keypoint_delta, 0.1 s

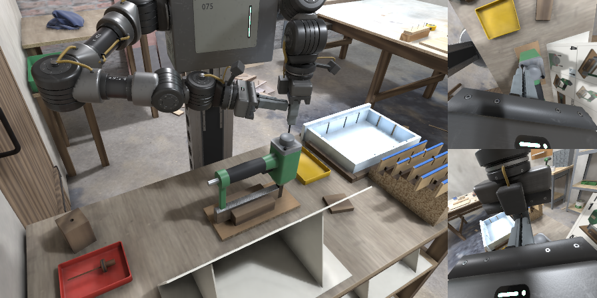R 148 379 667, 98 18 0, 0 0 -100, 3. L 177 420 667, 1 100 0, -4 0 -100, 4. Base. Camera 687, 0 61 79, 100 -1 0

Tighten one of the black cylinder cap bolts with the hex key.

R503501524499498456493498465 L500500500496500505502500495 B500500500
